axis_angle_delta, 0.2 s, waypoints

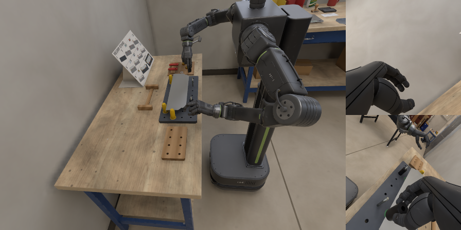R 368 -134 1000, 0 -1 -100, -1 100 -1, 16, tips 12 24 104, 20 51 106, 5 53 105, -8 36 47, -18 35 43. L 349 305 1004, 86 1 -50, -50 -1 -86, 22, tips 13 -22 104, 20 -57 105, 5 -57 105, -8 -34 55, -18 -33 50. Base. Camera 273 950 1593, 17 -72 -68, -99 -13 -11

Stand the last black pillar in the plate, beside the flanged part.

right position: -1.6 3.7 -1.1; rotation: 1.00 0.09 0.03 0.5; gripper: 0.1; thumb: 0.1 1.2 -0.3; index: -0.1 -0.6 -0.2; middle: 0.0 -0.5 -0.2; ring: 0.0 0.0 0.0; little: 0.0 0.0 0.0
left position: 0.0 0.0 0.0; gripper: 2.2; thumb: 0.0 0.0 0.0; index: 0.0 0.1 0.0; middle: 0.0 0.0 0.0; ring: 0.0 0.0 0.0; little: 0.0 0.0 -0.1
base: 0.0 0.0 0.0
